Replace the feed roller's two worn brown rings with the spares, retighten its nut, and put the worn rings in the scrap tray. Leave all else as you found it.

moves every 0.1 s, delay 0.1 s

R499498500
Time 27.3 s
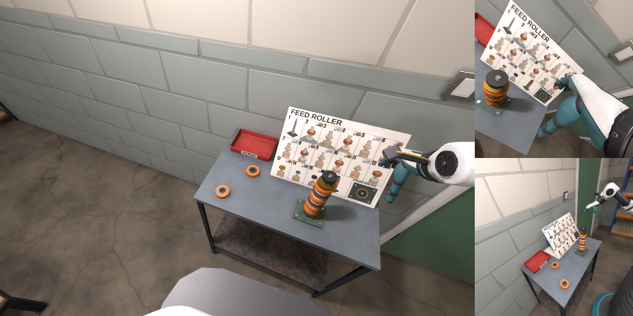C549 R598616330500600500531500595096t515488623i521606624m504606625r487607622l472604602e599610240 E518549

B500503500
B499509499
B498518497
B497528496
B497537495
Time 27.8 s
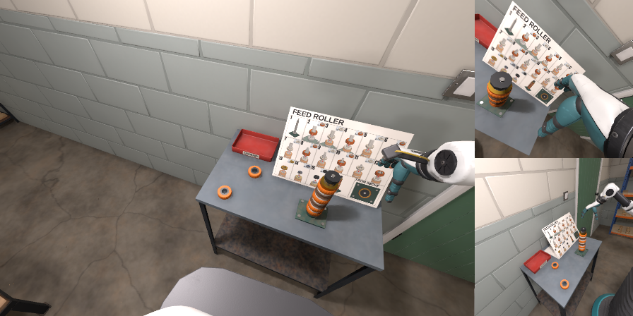C549 R597616330499600500531500595096t515488623i521606624m504606625r487607622l472604602e596610241 E518549

B496544494
B495552493
R499499499 B495557492
B495561492
B495563492
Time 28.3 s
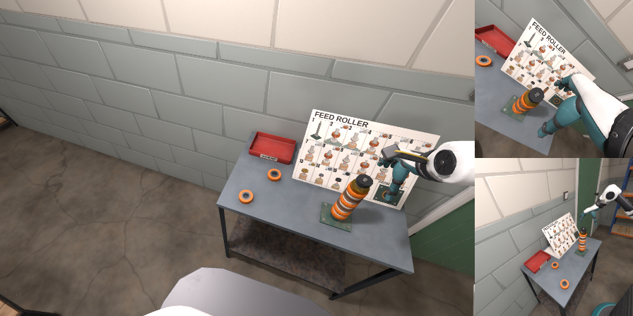C549 R598616330500600500531500595096t515488623i521606624m504606625r487607622l472604602e601610241 E518549

B494565491
B494566491
B494564491
B495562491
B495557492
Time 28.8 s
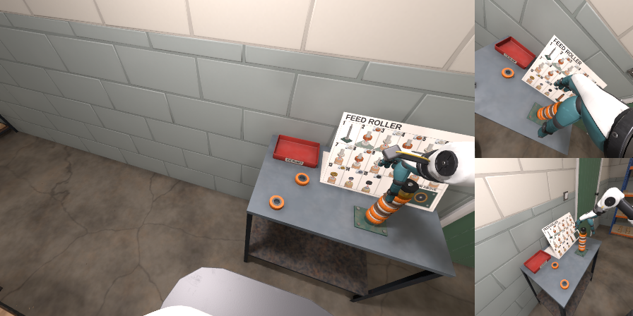C549 R599616330500600500531500595096t515488623i521606624m504606625r487607622l472604602e603610240 E518549

B495553493
B496545494
B497537495
B497529496
B498520498
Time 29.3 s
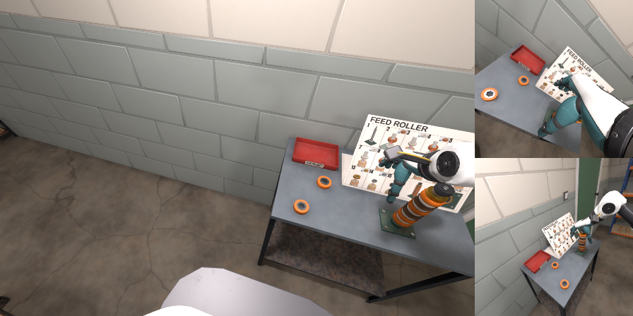C550 R599616329500600500531500595096t515488623i521606624m504606625r487607622l472604602e601609239 E518549

B499510499
hold
hold
hold
hold
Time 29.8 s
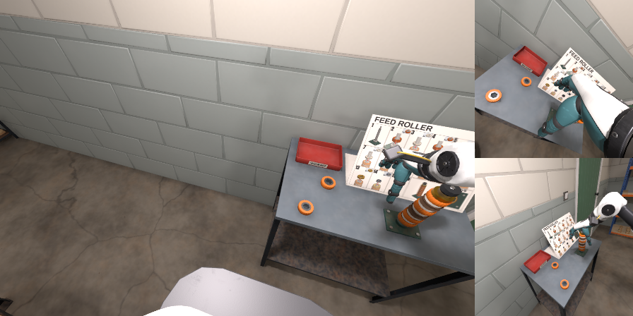C549 R599616329500600500531500595096t515488623i521606624m504606625r487607622l472604602e599609240 E518549

hold
R497498500 E497500
E480499
E450497
E416495
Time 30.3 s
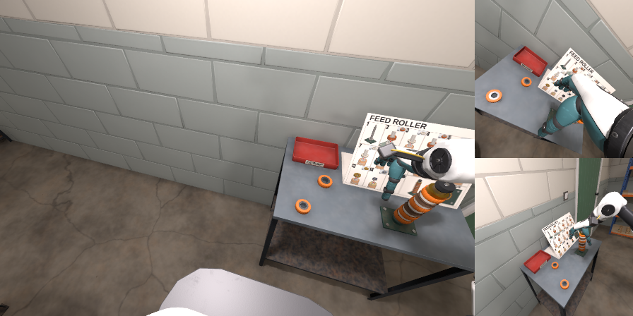C549 R595616333500600500527500596096t515488623i521606624m504606625r487607622l472604602e599610244 E516549

E388493
E376493
E380493
E403494
E437496
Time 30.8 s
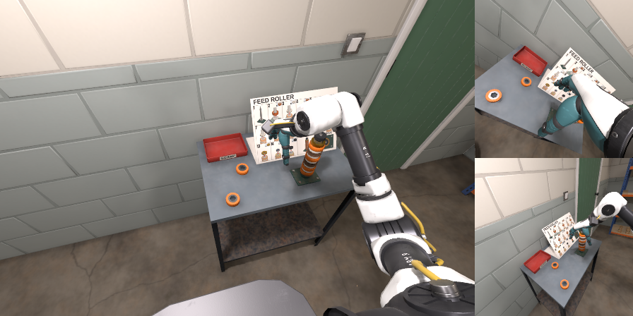C547 R517617370500600500466500594096t515488623i521606624m504606625r487607622l472604602e572610299 E480547

hold
hold
hold
hold
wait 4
R497498498500500502500
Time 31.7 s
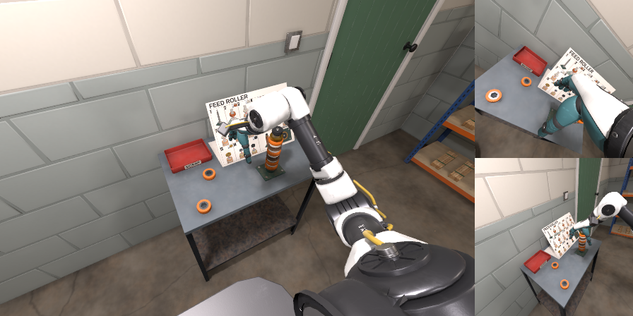C547 R501617371500600500456500590096t515488623i521606624m504606625r487607622l472604602e564610307 E474546

R494498498499500504500
R490498498499501506500
R487497497499501508500
R484496497498501511500
R482495496497502514500
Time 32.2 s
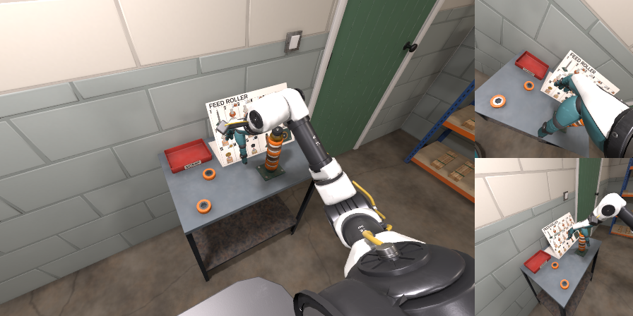C547 R497617370492600499457498590096t515488623i521606624m504606625r487607622l472604602e564611307 E474546

R480494496496503516500
R478492495495503518500
R477490495494503520500
R476487495493504523500
R475484495491505526500
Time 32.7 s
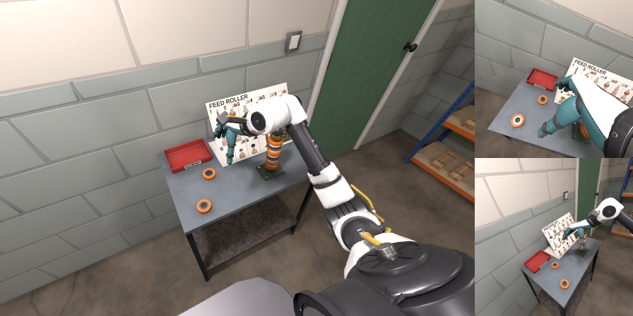C547 R485613368460591491463493593096t515488623i521606624m504606625r487607622l472604602e563613305 E474546

R476480495489506528500
R478476497487507530500
R480473499484508532500
R484470502482509534500
R490467505480510536500
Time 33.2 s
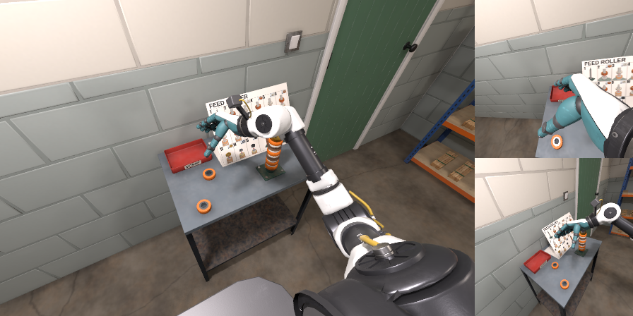C547 R472601367419556482477499597096t515488623i521606624m504606625r487607622l472604602e563616302 E474546

R497466510477511537500
R504466515475512539500
R512467521473512541500
R521471526472513542500
R529476533470514543500
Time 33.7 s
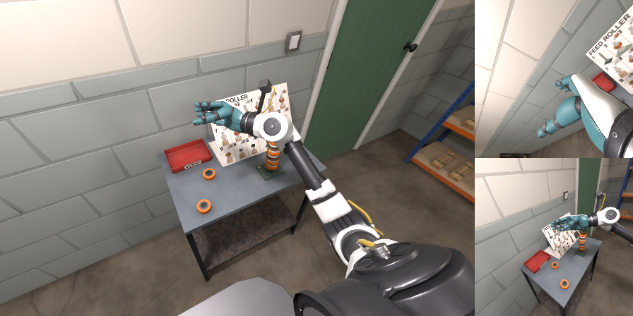C547 R474582375401486491487530595096t515488623i521606624m504606625r487607622l472604602e563619297 E474546

R537483538469516544500
R543490540471516544500
R547495541473518544500
R548499540475519544500
R548500536479519544500
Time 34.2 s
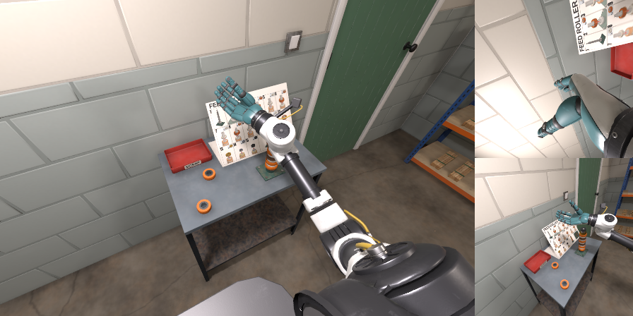C547 R494574395436431534477559577096t515488623i521606624m504606625r487607622l472604602e561622294 E474546

R548500533482519545500e482503504
R548501529485519546500
R548500523488518548500
R547504519490516550500
R544507515493515551500
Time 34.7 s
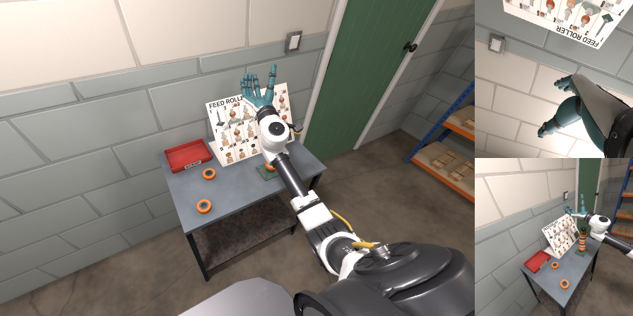C547 R525575414522428566450551570096t515488623i521606624m504606625r487607622l472604602e551622297 E474546

R541510512495515551500
R536513508497514550500
R531516505499514549500
R527519502501516548500
R521519500502517546500
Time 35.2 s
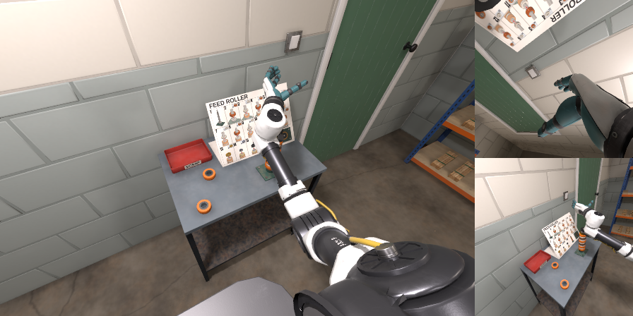C547 R547586419581481556444505582096t515488623i521606624m504606625r487607622l472604602e543619304 E474546

R516520498503517544500
R511520495504518543500
R506520493504519541500
R502519492504519538500
R498518491504520535500
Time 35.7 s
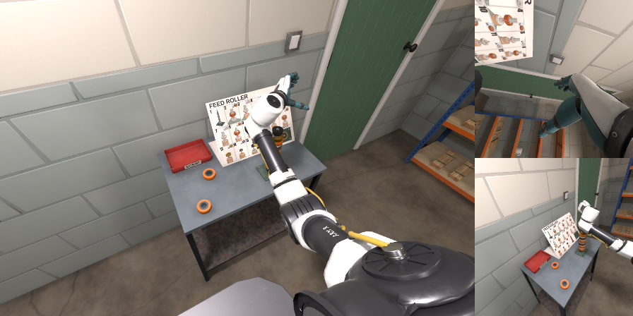C547 R554600417584545530483470594096t515488623i521606624m504606625r487607622l472604602e537614310 E474546

R496517490504521533500
R493515489504521530500
R492512489504521527500
R490510489503520525500
R489508490503520523500
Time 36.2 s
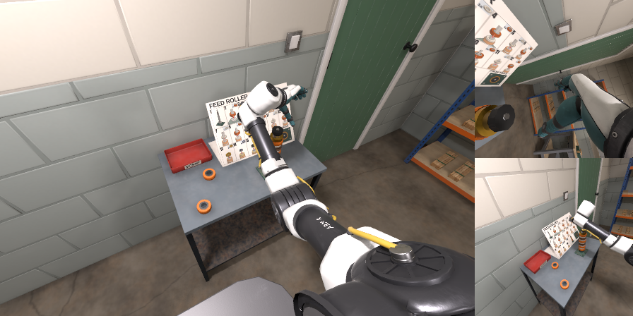C547 R551611412556583509534468588096t515488623i521606624m504606625r487607622l472604602e531609315 E474546

R489507490502519521500
R490504492502518518500
R490502493502516517500
R490499495502514515500
R491498496502513513500
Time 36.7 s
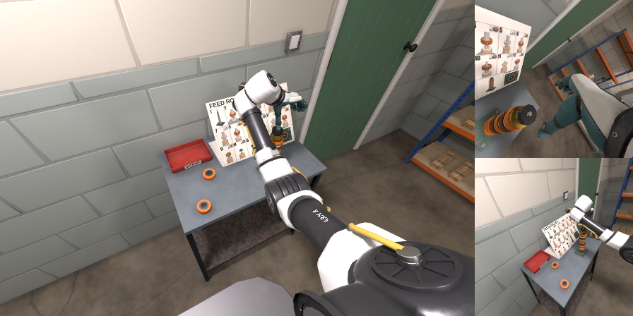C547 R544615408525597500569482570096t515488623i521606624m504606625r487607622l472604602e528605318 E474546

R492497497501512512500
R493497497501511511500
R495496498501509509500
R496497498501507507500
R496496499501506506500
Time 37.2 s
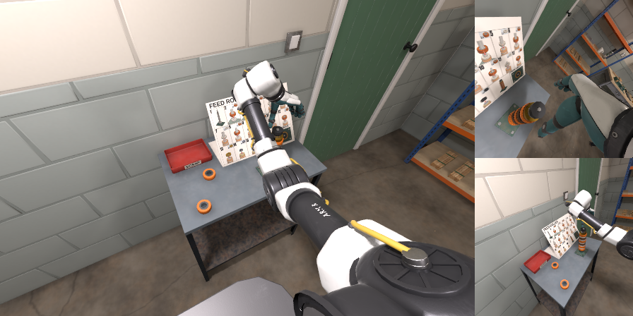C547 R540615407507600499582495557096t515488623i521606624m504606625r487607622l472604602e527601321 E474546

R496496499501505505500
R498497499501503503500
R499498498
hold
hold
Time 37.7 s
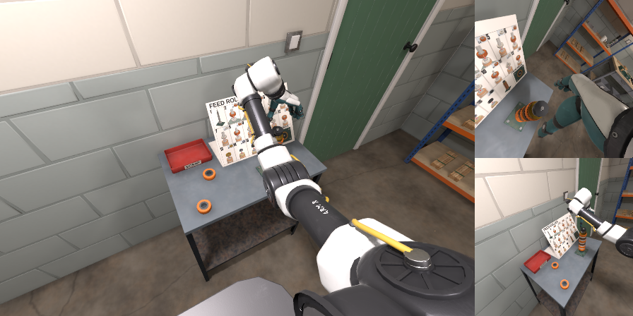C547 R539614407500600500586500550096t515488623i521606624m504606625r487607622l472604602e527600322 E474546

hold
hold
hold
R499496497
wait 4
Ri501500500r500494501l500499501
Ri502500500m501500500r500467498l502482507
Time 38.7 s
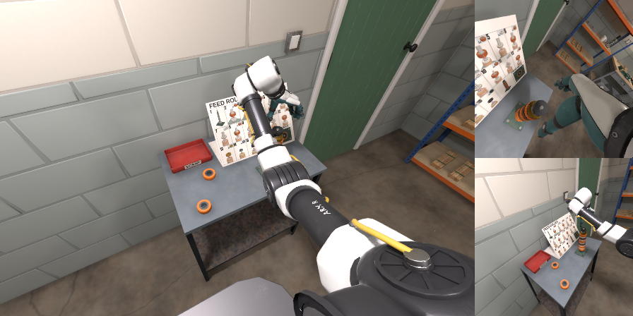C547 R539614407500600500586500551096t515488623i521606624m504606625r487607622l472604602e527600322 E474546

Ri502500500m502500500r502438474l505451500
Rr502445453l507437474
Rr503469452l505457454
Rr501493472l503484459
Rr500499491l500500480
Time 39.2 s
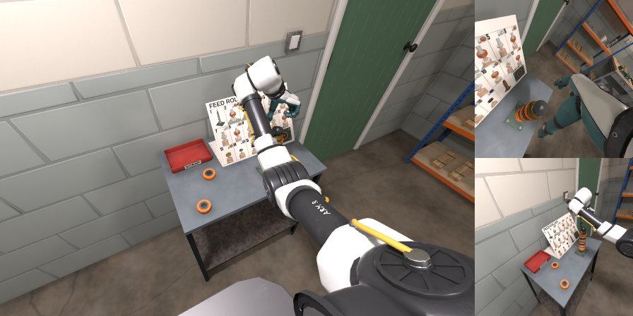C547 R539614407500600500586500551096t515488623i523606624m506606625r490540572l478538566e527600322 E474546

Rr500500498l501500497
R499499498500502500500t500510501i501486501m500489500r500501496l500500498
R498502498500504500500t500512501i501485501m500488500
R498507499500506500500t500513501i500487500m500488500
R498513499500506500500t500512500i500496500m500488500
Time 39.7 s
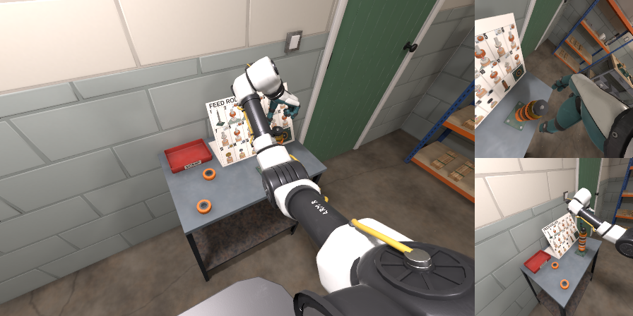C547 R538616407500600500589500546078t515499624i524591625m506595625r490540566l478539560e526600322 E474546

R498518499500504500500t500506500i500495500m500495500
R499523498500502500500t500505500m500495500
R500522498t500505500l501500499
R500517498t501518499i499492500m500491499r500500498l501501498
R499509499t500508500i500491500m500491500r501500500l501500500
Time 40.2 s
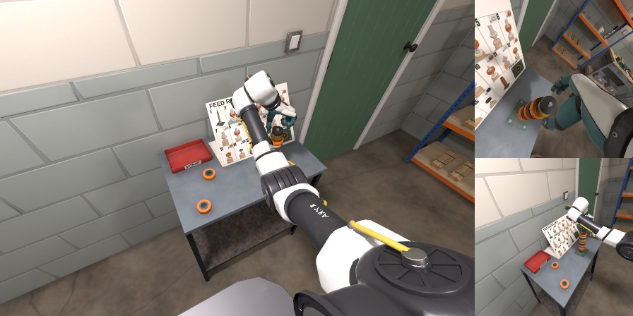C547 R538626407500600500590500543058t515512624i524584625m506585625r490540566l479539559e526602320 E474546

R499504499t500510500i500488500m500488500
Rt499497500i500488500m501489500r500500501l500500501
R500499498i500488500m501488500
Rt500506499i500498499m500499499r499500499l500500499
Rt502524495i499492497m499493497r500500497l500500498
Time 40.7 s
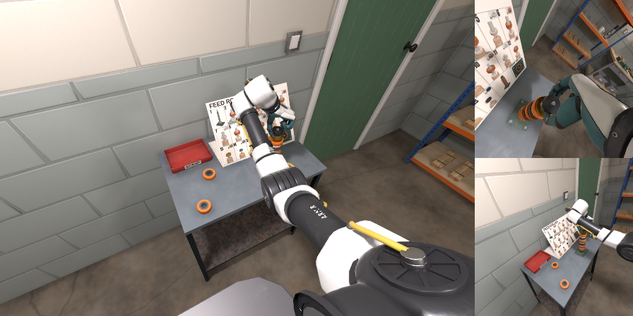C547 R538628407500600500590500543039t515516624i524570626m507571625r490540566l479539560e526603319 E474546

Rt504540488i498485495m499487494l501500497
R499498498500498500500t504541485i497481494m499482493r500500497
R500498499500480500500t504542484i497477493m499479492r500500497l501501497
R501498499500457500500t504542483i497476492m500478491r500500497
R501498498501443500500t502542483m501479492r500500497l500500498
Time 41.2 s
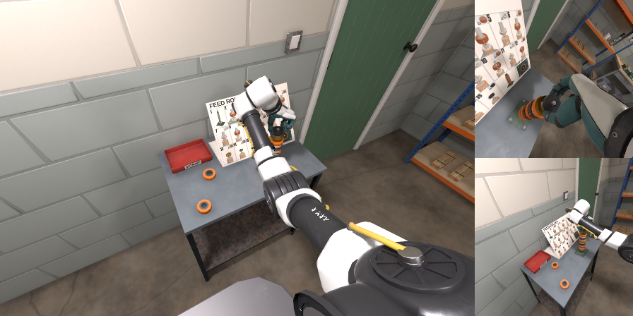C547 R539628407500600499576501565034t520521624i522571625m504569624r490540561l479540555e532608316 E474546

R499498500501439500500t498542482i499475492m501482493r500500497l500500498
R497498500501440500500t494542482m500484493l500500498
R497498500500442501500t498535488i498480495m500487495
R497497503500461501500t502514497i498493499m500494498r500500501l500500501
R498497508501483501500t507499500i499502500m500499500
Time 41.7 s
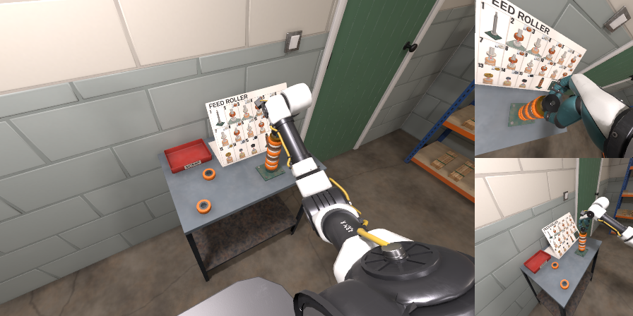C547 R538628407500600499491501600035t518520624i524571625m506569624r490540559l479540553e554611311 E474546

R503497514t505498500i499504500m500502500
R509497518t504499499i499507500m500505500
R509498522t499498499i500511500m500512500r500500502l500500502
R504498525t492505499i501508500m500511500
R495497525t491512500m500508501r500500502
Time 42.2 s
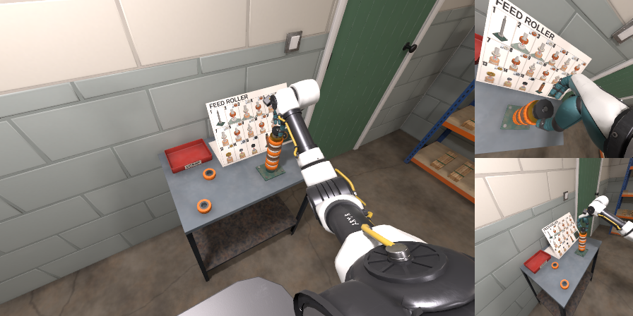C547 R541628416500600499487501599068t519497624i523581625m506578624r490540561l478540556e552605318 E474546

R484497522t494518500m500504501r500500502l500500502
R476498511t503516500r500500502
R473497498t508513500r500500502
R479498484t511506500r500500502l500500502
R488499475t511497501r500500502
